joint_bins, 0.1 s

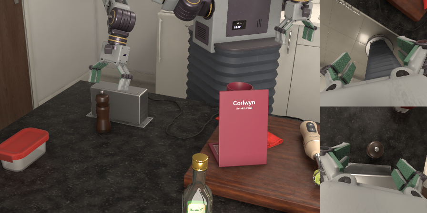R joints 46 126 -60 116 90 -59 57, 349 -702 155, 20 -30 -93, -82 -57 1, 112. L joints 128 25 -105 109 -57 82 -103, 430 -6 270, 0 0 -100, 0 -100 0, 112. Torso joints 380. Camera 1790 -1124 761, -84 36 -41, 39 92 2

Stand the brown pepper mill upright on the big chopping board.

125 124 125 124 125 132 129 243 128 128 128 128 128 128 128 255 128
